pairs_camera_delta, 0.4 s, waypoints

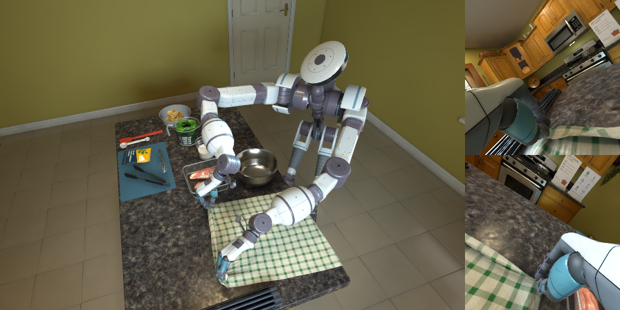R -120 240 1444, 3 76 65, -98 15 -14, 0, tips 22 48 153, 31 65 155, 6 60 153. L -47 470 1169, -36 91 20, 55 4 83, 0, tips 21 -48 154, 31 -63 155, 5 -60 154. Camera 1156, -3 -76 -65

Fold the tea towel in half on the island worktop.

R: position x=+0 y=+0 z=+0 thumb thumb_x=+4 thumb_y=+36 thumb_z=-17 index index_x=-2 index_y=-27 index_z=-13 middle middle_x=+1 middle_y=-11 middle_z=-6 | L: position x=+0 y=+0 z=+0 rotation rx=-0.1 ry=+0.0 rz=+0.0 thumb thumb_x=+5 thumb_y=-39 thumb_z=-19 index index_x=-3 index_y=+28 index_z=-14 middle middle_x=+2 middle_y=+10 middle_z=-6
